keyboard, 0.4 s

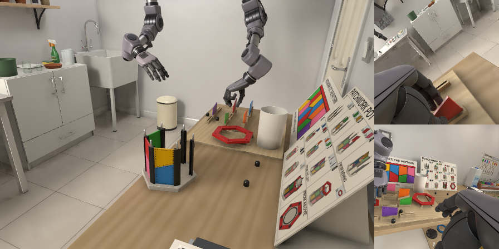R -119 243 1137, 46 89 -1, 44 -24 -87, 96, tips 15 -12 123, 26 105 124, 5 106 125, -16 106 122, -40 102 103. L 235 368 1130, 0 100 0, 92 0 -39, 18, tips 15 -30 124, 22 -63 125, 5 -63 125, -11 -40 65, -27 -38 59. Base. Camera 426, 1 39 92, 100 -2 0

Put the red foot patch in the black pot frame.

L> s1 x6 thumb 0 -4 0 index 0 5 0 middle 0 4 0
